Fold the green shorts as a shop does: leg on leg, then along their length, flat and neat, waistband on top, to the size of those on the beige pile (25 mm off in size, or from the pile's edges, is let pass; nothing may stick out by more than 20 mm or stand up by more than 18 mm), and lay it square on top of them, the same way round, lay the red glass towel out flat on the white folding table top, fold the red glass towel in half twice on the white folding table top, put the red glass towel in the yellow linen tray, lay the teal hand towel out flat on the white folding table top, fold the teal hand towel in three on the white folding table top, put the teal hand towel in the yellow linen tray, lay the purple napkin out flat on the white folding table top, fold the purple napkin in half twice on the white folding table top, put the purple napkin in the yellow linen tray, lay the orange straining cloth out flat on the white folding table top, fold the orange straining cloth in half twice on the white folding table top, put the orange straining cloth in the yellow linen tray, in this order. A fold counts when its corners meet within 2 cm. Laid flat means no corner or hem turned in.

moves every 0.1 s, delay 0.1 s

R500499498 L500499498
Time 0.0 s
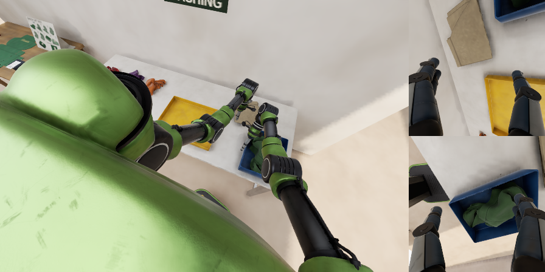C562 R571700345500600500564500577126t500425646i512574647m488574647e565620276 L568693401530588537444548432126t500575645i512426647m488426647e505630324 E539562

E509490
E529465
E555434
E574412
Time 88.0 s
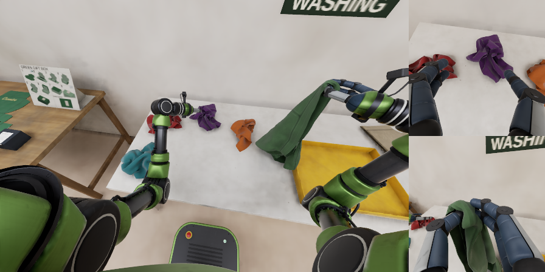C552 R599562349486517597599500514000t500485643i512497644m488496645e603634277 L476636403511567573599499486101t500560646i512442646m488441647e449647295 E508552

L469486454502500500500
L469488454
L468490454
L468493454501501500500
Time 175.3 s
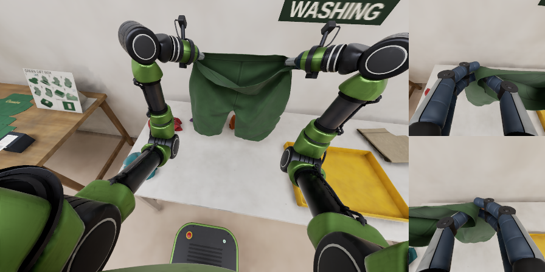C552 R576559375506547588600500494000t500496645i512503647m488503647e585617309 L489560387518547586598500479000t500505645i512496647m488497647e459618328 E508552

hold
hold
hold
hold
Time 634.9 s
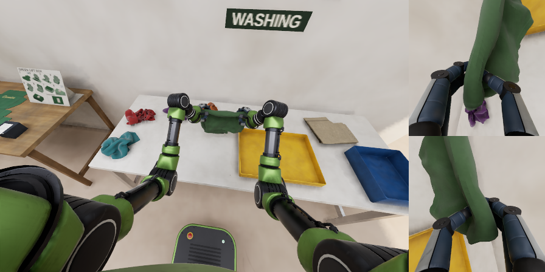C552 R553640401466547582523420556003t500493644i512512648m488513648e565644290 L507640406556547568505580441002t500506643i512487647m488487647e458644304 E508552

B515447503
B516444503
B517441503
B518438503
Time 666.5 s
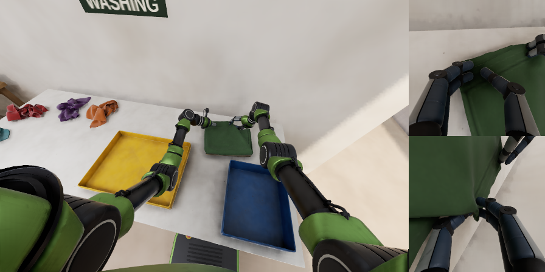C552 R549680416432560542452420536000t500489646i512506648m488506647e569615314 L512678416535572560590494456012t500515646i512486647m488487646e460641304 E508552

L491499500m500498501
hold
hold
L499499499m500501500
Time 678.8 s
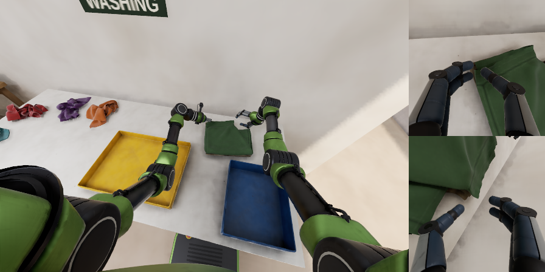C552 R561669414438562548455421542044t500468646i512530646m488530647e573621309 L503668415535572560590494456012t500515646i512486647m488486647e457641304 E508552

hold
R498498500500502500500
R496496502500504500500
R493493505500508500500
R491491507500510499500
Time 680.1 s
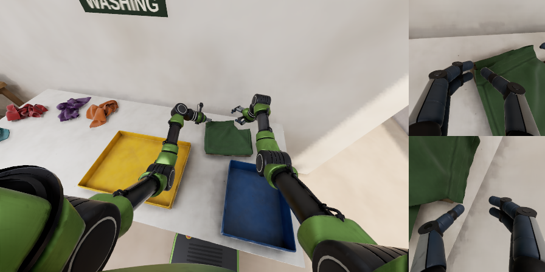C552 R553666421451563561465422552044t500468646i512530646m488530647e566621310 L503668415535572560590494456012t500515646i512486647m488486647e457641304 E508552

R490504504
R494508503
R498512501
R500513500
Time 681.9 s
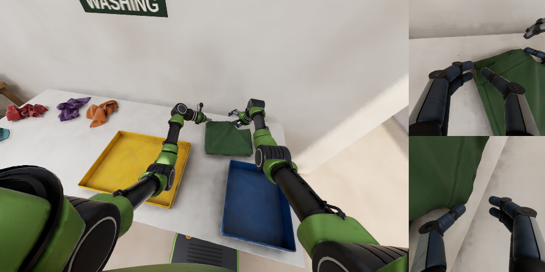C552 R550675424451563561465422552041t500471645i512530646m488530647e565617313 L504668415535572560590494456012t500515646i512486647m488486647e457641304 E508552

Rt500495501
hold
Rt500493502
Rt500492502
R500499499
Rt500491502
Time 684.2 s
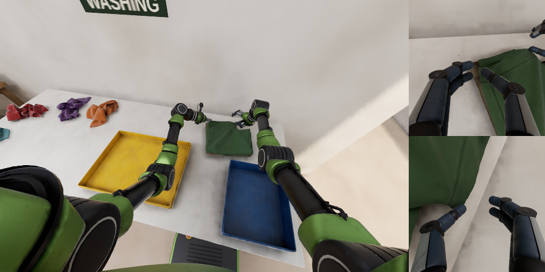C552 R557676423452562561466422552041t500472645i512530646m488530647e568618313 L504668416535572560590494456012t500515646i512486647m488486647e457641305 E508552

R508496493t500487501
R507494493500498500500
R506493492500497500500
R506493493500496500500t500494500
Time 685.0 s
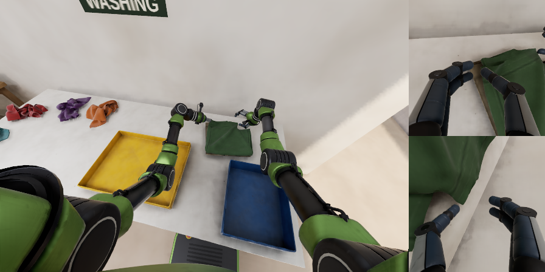C552 R561672420448562558462422550053t500460646i512530646m488530647e570620310 L503668415535572560590494456012t500515646i512486647m488486647e457641304 E508552

R503491493501495500500t500508499
R502492492501495500500t500505500
R502492493500495500500
R501494493500495501500
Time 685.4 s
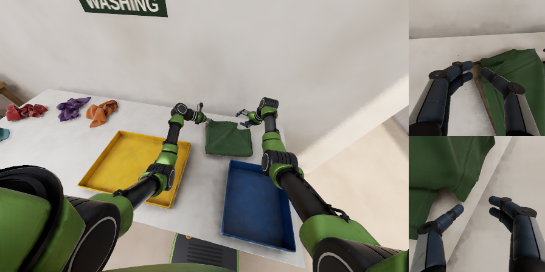C552 R562670417444562555460421547045t500468645i512530646m488530647e572621309 L503668415535572560590494456012t500515646i512486647m488486647e457641304 E508552

R501495494
R500497496
R500498497500499500500
hold
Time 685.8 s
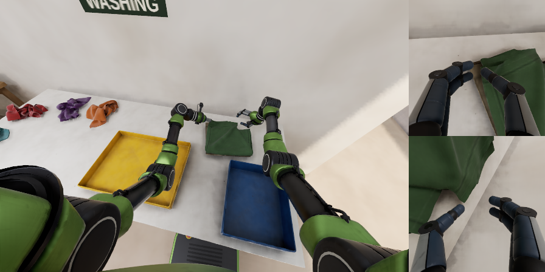C552 R562668416441561553458421545044t500469646i512530646m488530647e572622309 L503668415535572560590494456012t500515646i512486647m488486647e457641304 E508552

hold
R500499499
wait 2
L503499499
L507500498
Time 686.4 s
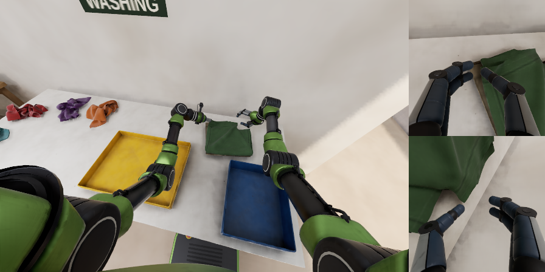C552 R562668416441561552458421545044t500469646i512530646m488530647e572621309 L503668415535572560590494456012t500515646i512486647m488486647e457641304 E508552

L513500498
L516500498
L519499497
L520499497
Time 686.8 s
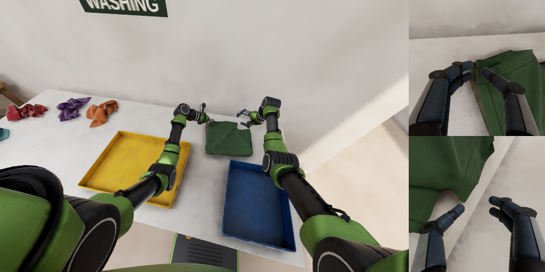C552 R562668416441561552458421545044t500469646i512530646m488530647e573621309 L508668415535572560590494456012t500515646i512486647m488486647e458641304 E508552

L519500497
L519501497
L519502497
L518502497
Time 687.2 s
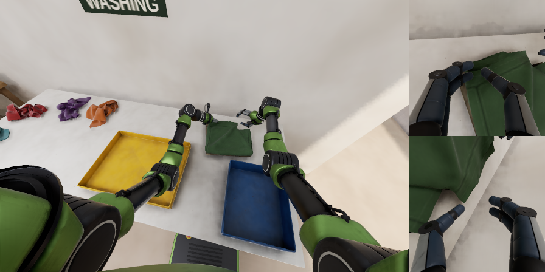C552 R562668416441561552458421545044t500469646i512530646m488530647e572621309 L515668414535572560590494456012t500515646i512486647m488486647e461640304 E508552

L518504497
L517506497
L513510498
L509514498
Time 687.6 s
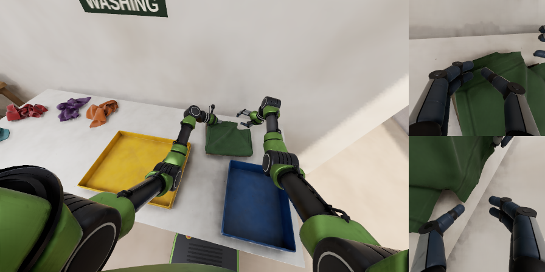C552 R562668416441561552458421545044t500469646i512530646m488530647e572621309 L521670414534572560590494456012t500515646i512486647m488486647e464640304 E508552

L505513499
L503511498
L501506499
hold
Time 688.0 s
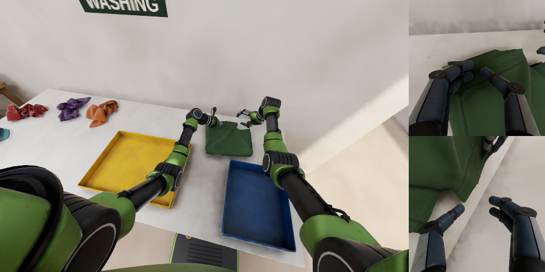C552 R562668416441561552458421545044t500469646i512530646m488530647e572621309 L523675414535572560590494456012t500515646i512486647m488486647e465640304 E508552

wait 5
L499499498
hold
hold
hold
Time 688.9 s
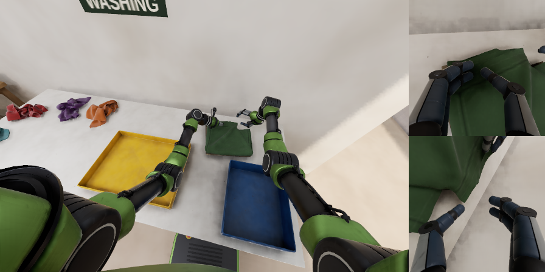C552 R562668416441561552458421545044t500469646i512530646m488530647e572621309 L523676414535572560590494456012t500515646i512486647m488486647e465640304 E508552

hold
L500500499
L500501499
L500503499
L499504499
L499505499
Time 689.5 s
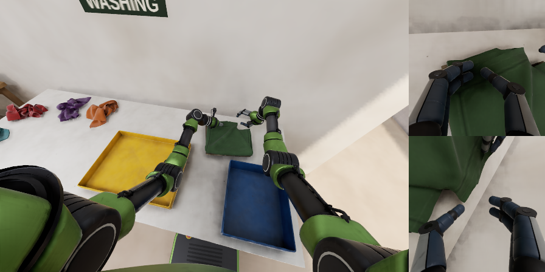C552 R562668416441561552458421545044t500469646i512530646m488530647e572621309 L523676414535572560590494456012t500515646i512486647m488486647e465640304 E508552

L499505499
L500505499
L499504499
L500499499
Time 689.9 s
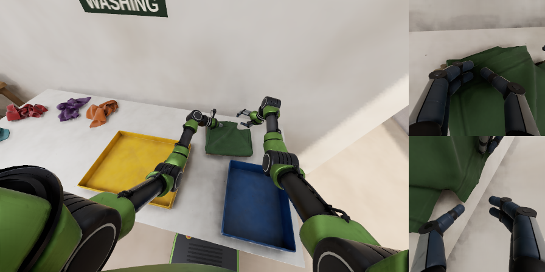C552 R562668416441561552458421545044t500469646i512530646m488530647e572621309 L523678414535572560590494456012t500515646i512486647m488486647e465640304 E508552

Lm500499500
hold
hold
hold
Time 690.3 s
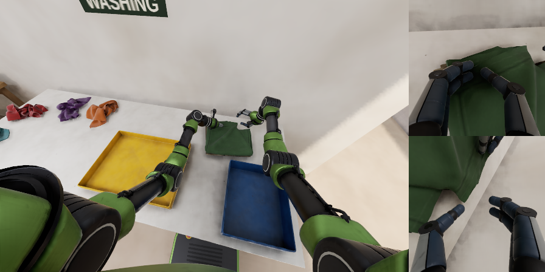C552 R562668416441561552458421545044t500469646i512530646m488530647e572621309 L523678414535572560590494456012t500515646i512486647m488486646e465640304 E508552

hold
L499499499
L498499499
L496499500
L494499501
L493499501m500499501
L492499501
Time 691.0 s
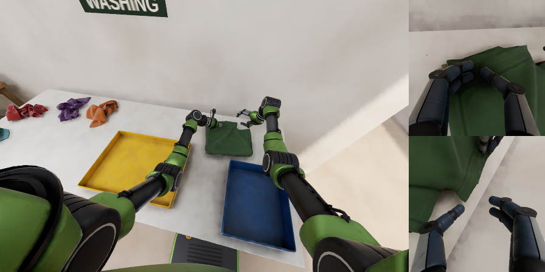C552 R562668416441561552458421545044t500469646i512530646m488530647e572621309 L522678414535572560590494456012t500515646i512486647m488487646e464640304 E508552

L492500501
L493500501
L494500501m500498501
hold
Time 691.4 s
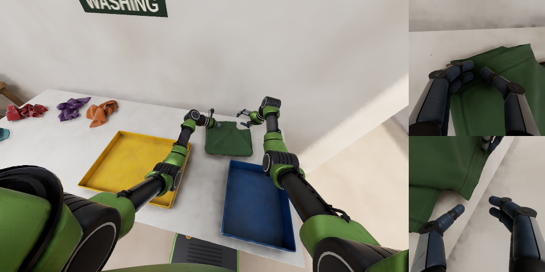C552 R562668416441561552458421545044t500469646i512530646m488530647e572621309 L520678415535572560590494456012t500515646i512486647m488487646e463640304 E508552

Lm500497501
hold
Lm500496501
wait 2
L498499499m500496501
L497500499m500496501
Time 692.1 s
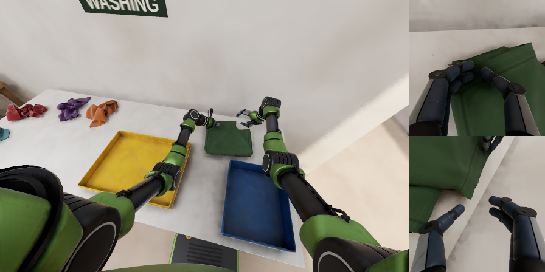C552 R562668416441561552458421545044t500469646i512530646m488530647e572621309 L519678415535572560590494456012t500515646i512486647m488487646e463640305 E508552

L496500499m500496501
L495500499m500496501
L495500499
L496500499
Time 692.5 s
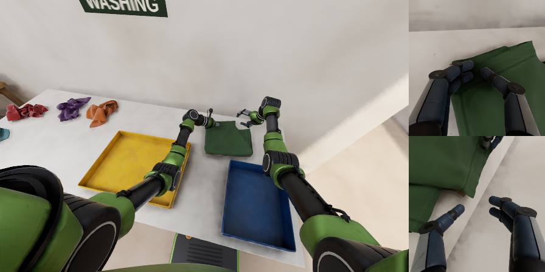C552 R562668416441561552458421545044t500469646i512530646m488530647e572621309 L518678415535572560590494456012t500515646i512486647m488486646e463640304 E508552

L497500499m500496501
hold
hold
hold
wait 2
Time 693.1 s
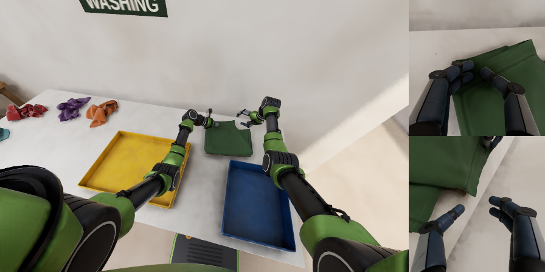C552 R562668416441561552458421545044t500469646i512530646m488530647e572621309 L517678415535572560590494456012t500515646i512486647m488486646e462640304 E508552

hold
L499496499m500496502
L499492499
L498486499m500496502
L496481499
L493480498m500501500
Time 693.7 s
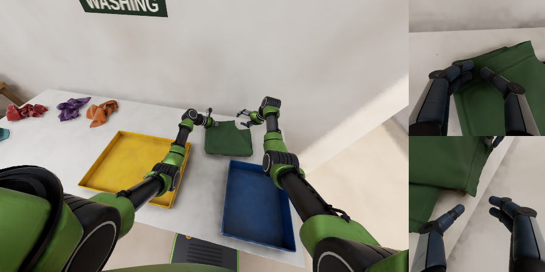C552 R562668416441561552458421545044t500469646i512530646m488530647e572621309 L517676415535572560590494456014t500515646i512486647m488483648e462640304 E508552

L489481496m500503499
L486485494
L483487493
L482489492m500501499
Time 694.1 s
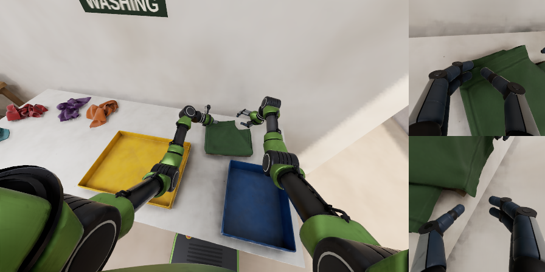C552 R562668416441561552458421545044t500469646i512530646m488530647e572621309 L513670414535572560590494456013t500515646i512486647m488485648e461641303 E508552

L481491492
L481494491
L481496491
L483496492
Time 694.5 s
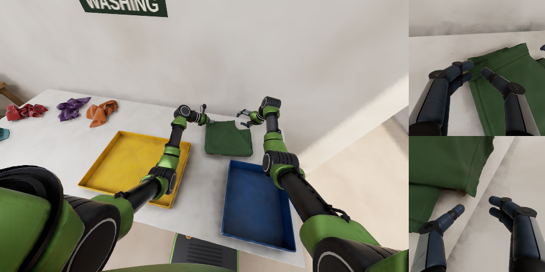C552 R562668416441561552458421545044t500469646i512530646m488530647e573621309 L507667411535572560590494456012t500515646i512486647m488486647e458643301 E508552

L487497493
hold
hold
hold
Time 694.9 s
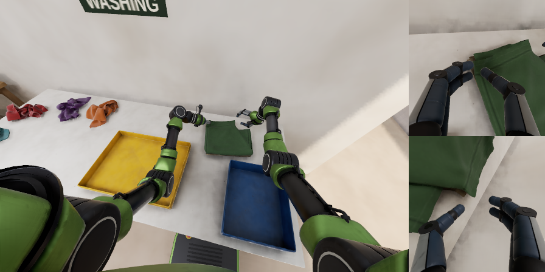C552 R562668416441561552458421545044t500469646i512530646m488530647e573621309 L502666409535572560590494456012t500515646i512486647m488486647e456645299 E508552

hold
R500497499 L500498499
R500491498e500489502 L500492499e500491502
R500482498e500480502 L500483499e500482502
R500473498e500473502 L500473499e500474502
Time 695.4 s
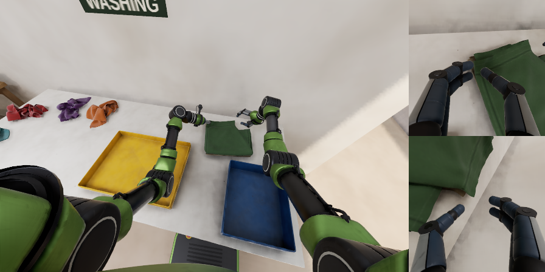C552 R562667416441561552458421545044t500469646i512530646m488530647e573621309 L502665409535572560590494456012t500515646i512486647m488486647e456645299 E508552

R499467498e500470502 L499467498e500472503
R499468499e500470503 L499468498e500472503
R499471499e500470503 L499470499e500472503
R500473499e500470503 L500473500e500472503
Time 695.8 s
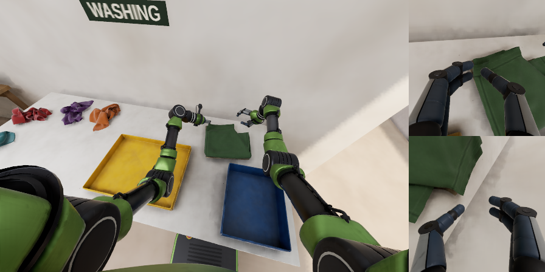C553 R562667420441561552458421545044t500469646i512530646m488530647e573622313 L502665413534572560590494456012t500515646i512486647m488486647e457646302 E508552

R500473499e500471502 L500473500e500472502
R500475499e500471502 L500475499e500473502
R500480498e500472502 L500481498e500475501
L500489498
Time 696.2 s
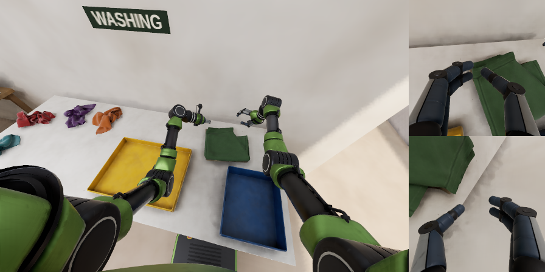C552 R560663416442561553459421546044t500469646i512530646m488530647e569619309 L500661410536572560589494455012t500515646i512486647m488486647e452642301 E508552

hold
hold
hold
hold
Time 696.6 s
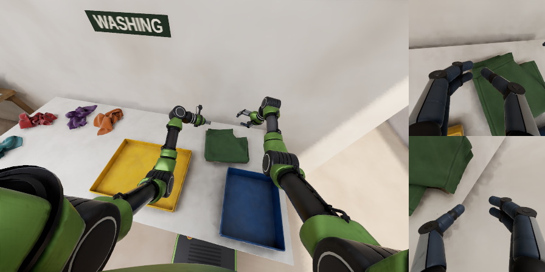C552 R560669416441561553458421545044t500469646i512530646m488530647e570621309 L500667410535572560589494456012t500515646i512486647m488486647e454645299 E508552

hold
R499499496t500501500i500499500m500499500 L500500496502502502500
R499500493500499500500t500506498i500496499m500495499 L501501493505505504500
R499502488500498499500t500504500i500497500m500497500 L502503489509508507500
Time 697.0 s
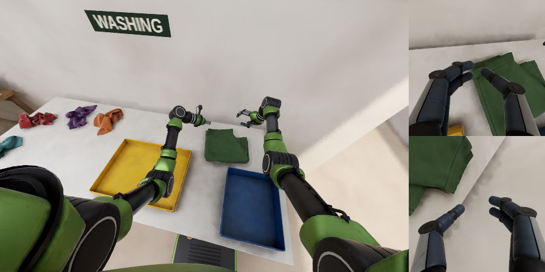C552 R557668414441561553458421545043t500469646i512529646m488530647e567622308 L497667408535572560589495454012t500515646i512486647m488486647e450645298 E508552

R499503484500497499500t500506498i500496499m500495499 L503504487511510509500
R499503483500496499500t500515496i500488498m500489498 L504505485513512510500
R499503482500496499500t500504501i500496501m500496501 L505505485513513510500
R499503483501496499500t500501502i500497501m500497501 L505506484513513510500
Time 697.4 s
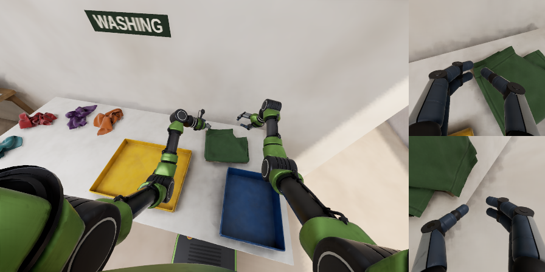C552 R560670410440562550456422544025t500480643i512522645m488522645e570626305 L501668405535567565582511444012t500515646i512486647m488486647e454647295 E508552

R499505482500496500500t500499502i500498501m500498501 L504505484513512511500t500501500m500499500
R499504482500496500500t500503501i500496500m500495500 L504506484513512511500
R499505482500496499500i500495500 L504505485513513511500
R499504482500497499500t500504500i500496500m500495500 L504506485513514510500
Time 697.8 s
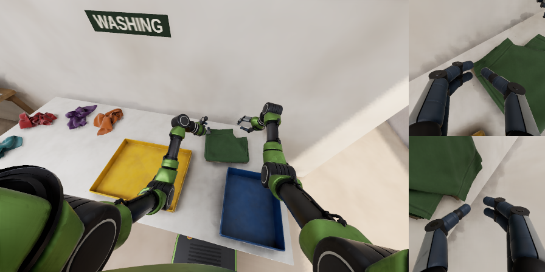C552 R560671405438562548453422541021t500481645i512519646m488519646e569631301 L503670400537561570570531436013t500516646i512486647m488485647e454650289 E508552

R498505482500497499500t500507497i500494498m500494498 L504506485512515510500
R498505483500496499500t500516494i500488496m500488496 L503506484511515510500
R498505483500496499500t500503499i500498499m500498499 L503505485511515510500
R499505483500496500500t500506498i500495499m500495499 L503506485510515510500
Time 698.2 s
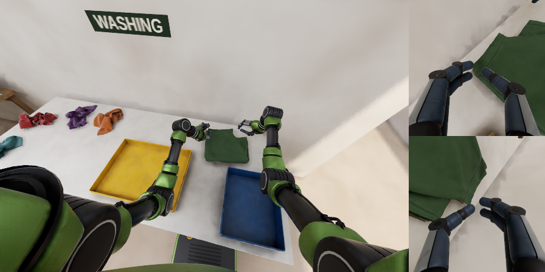C552 R559673399437563545450423539002t500491642i512511644m488510644e569635297 L505672395543555571553549431014t500516646i512486647m488485647e454652285 E508552

R499505482500496500500t500491504i500505503m500506503 L504507485511515510500
R499505482500496499500t500493503 L504506485511515510500
R499505482500496499500m500505502 L504507484511515510500
R499505482500497499500 L503506485510516510500
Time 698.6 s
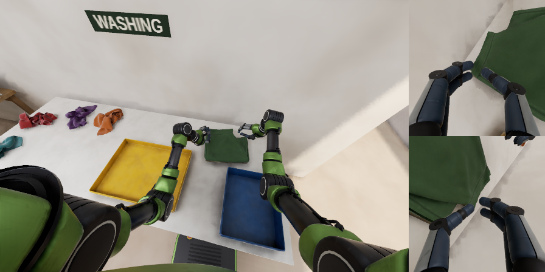C552 R559676393435564542448423537011t500486645i512513646m488514646e568638292 L506675390549551570533563430014t500516646i512486647m488485647e454654281 E508552

R499506482500497499500 L503506485509516510500
R499506483500496499500i500501500 L503507485508516510500
R499506483500496500500 L503507485508517509500
R499505483500496500500 L503507486508517509500
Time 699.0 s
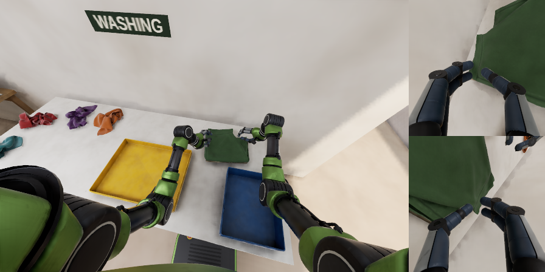C552 R559678387435565539446424535014t500484645i512515647m488515647e568642288 L508677385557550565512573433014t500516646i512486647m488485647e454655278 E508552

R498506482500496499500 L504506486508517509500
R499506482500496499500 L504506485508517510500
R499507481500496499500 L504506485507518510500
R499506481500497500500 L504507485507518510500
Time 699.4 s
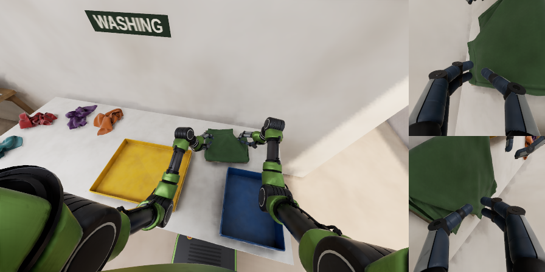C552 R558680381433565536443424532014t500484645i512515647m488515647e567645284 L509680380564551557489580441014t500516646i512486647m488485647e454655277 E508552

R499506481500497499500 L504507485507518509500
R498506481500496499500 L504507484506518509500
R498505480500496499500 L504506483505518509500
R498505478500496500500 L505505482505518509500
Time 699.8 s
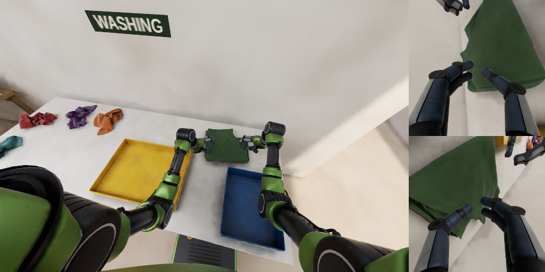C552 R558683374432566533441425530014t500484645i512515647m488515647e566648279 L511682375570555547468582452014t500516646i512486647m488485647e454655276 E508552

R499504477500496500500 L506505481504518509500
R499505477500496500500 L506505482504518509500
R499506479500496499500 L505506484504519510500
R499508483500496499500 L504508487504519510500
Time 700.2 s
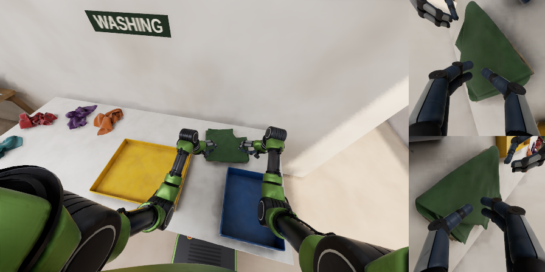C552 R558685367431566530440425527014t500484645i512515647m488515647e565651273 L513685368572560534450579465014t500516646i512486647m488485647e455655275 E508552

R499511487500497499500 L503511490504518509500
R499515492 L501515494503513506500
R499518496500498500500 L500517497502508504500
R499514498500499500500 L500513498
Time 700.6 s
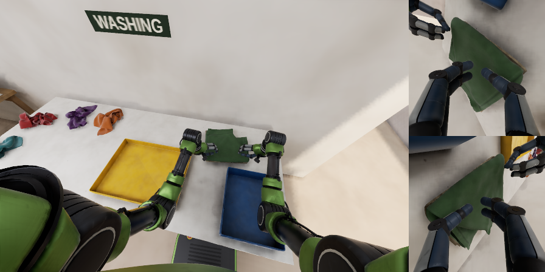C552 R558689363431567528438425525014t500484645i512515647m488515647e565652269 L514689365572566522437575480014t500516646i512486647m488485647e456655276 E508552

hold
R500501499
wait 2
R501499499 L498500499
R503499498 L495500498
